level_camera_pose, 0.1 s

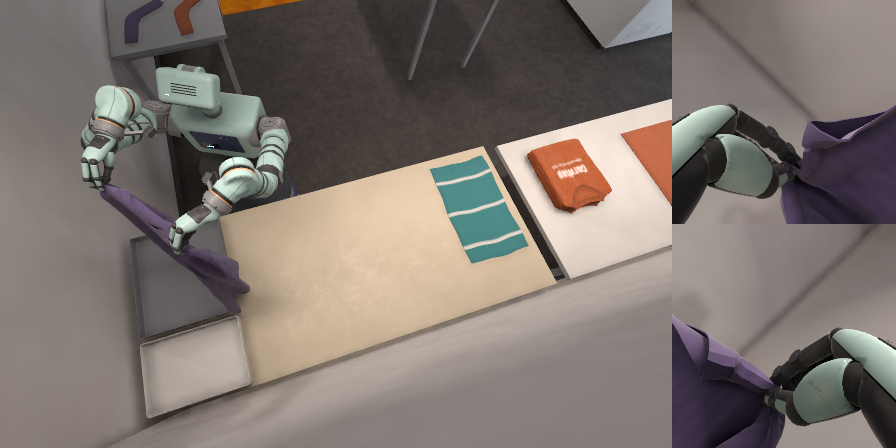R -535 696 345, -15 71 -69, -15 -70 -69, 0, tips 15 38 103, 20 48 106, 5 44 104. L -328 697 196, -43 71 -56, 43 71 56, 0, tips 11 -43 101, 19 -47 105, 1 -45 104. Base. Camera 1430, 2 94 34, 100 -3 0
R366674336485571431485430431000t500500500i500500500m500500500 L418674299457571444543571556000t500500500i500500500m500500500 B500500500

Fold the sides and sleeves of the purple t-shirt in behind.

Rt503529483i496476487m499491495 Lt506476485i497522488m504511494
